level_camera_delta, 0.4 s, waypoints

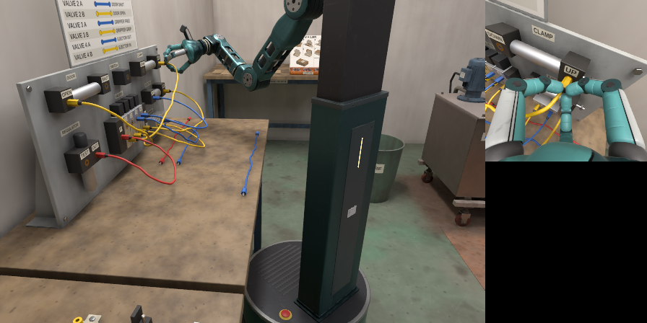R -313 187 1366, -92 33 -23, -12 30 95, 9, tips 0 -14 136, 7 4 134, -13 8 137. Base. Camera 1290, -1 42 91, 100 2 0

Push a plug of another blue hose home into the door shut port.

R509499499500500500522t500490500i512508502m492505500 B500500500
